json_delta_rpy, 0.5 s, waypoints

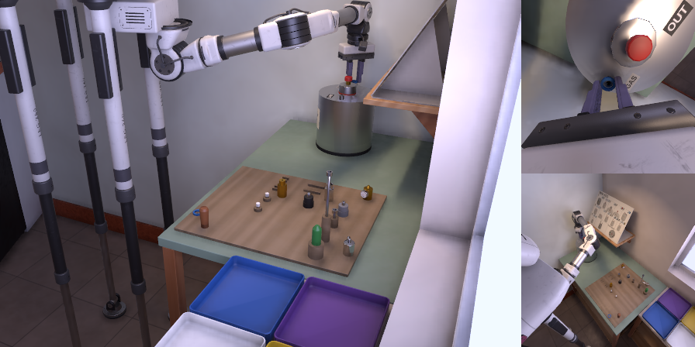R 771 320 218, 0 0 -100, -91 -43 0, 25. Base. Camera 736 -1438 741, -14 88 -46, 99 16 0

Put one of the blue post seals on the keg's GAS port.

{"arm": {"position": {"x": 0.0, "y": 0.2, "z": -5.6}, "rotation": {"roll": 0.1, "pitch": -0.1, "yaw": 0.0}, "grip": 0.11}, "base": {"forward": -0.5, "left": 0.0, "turn_left": 0.0}}
